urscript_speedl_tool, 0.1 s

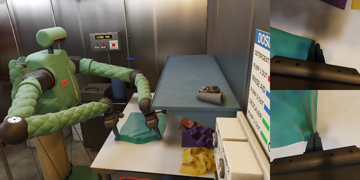R -162 715 1168, 25 97 -6, -20 -1 -98, 2. L 89 718 1142, 31 95 -8, -19 -2 -98, 3. Base. Camera 1646, -3 34 94, 100 8 0

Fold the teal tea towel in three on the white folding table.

speedl(in_tool([0.013, -0.061, -0.063, -0.10, 0.07, 0.00]), a=5) # right
rq_move(255) # right
speedl(in_tool([0.019, -0.045, -0.051, -0.09, 0.18, 0.00]), a=5) # left
rq_move(254) # left
set_base([0.000, 0.000, 0.00])
